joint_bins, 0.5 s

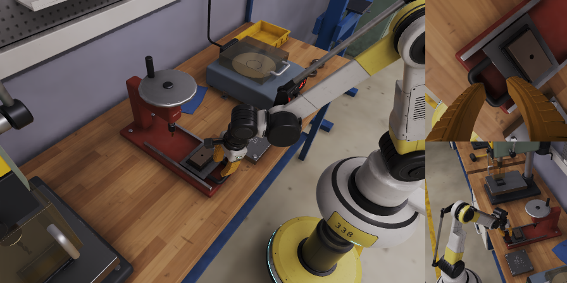R joints 57 24 142 -8 80 -29, 280 -446 933, -2 -23 -97, -45 -87 21, 36. Torso joints 121. Camera 777 -136 1720, -54 -38 -75, -61 79 4

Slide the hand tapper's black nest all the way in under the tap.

124 124 140 128 123 62 83 128
